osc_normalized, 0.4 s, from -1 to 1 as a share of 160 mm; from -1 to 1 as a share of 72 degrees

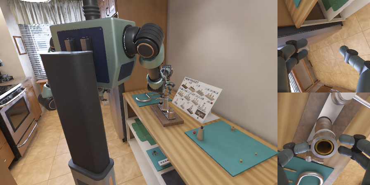R 599 -182 1037, 0 0 -100, -93 36 0, 50, tips 0 -34 131, 12 33 132, -12 33 132. L 459 327 1035, 69 13 -72, -71 -8 -70, 60, tips 0 39 145, 12 -38 147, -12 -38 146. Base. Camera -434 -426 1498, 84 40 -37, 42 -91 -5

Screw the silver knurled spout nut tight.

[0.001, 0.003, -0.001, 0.000, 0.000, 0.000, 0.45, 0.000, 0.042, -0.005, 0.000, -0.039, -0.005, 0.000, -0.042, -0.004, 0.000, 0.000, 0.000, 0.000, 0.000, 0.000, 0.05, 0.000, 0.000, 0.000, 0.000, 0.000, 0.000, 0.000, 0.000, 0.000, 0.000, 0.000, 0.000]
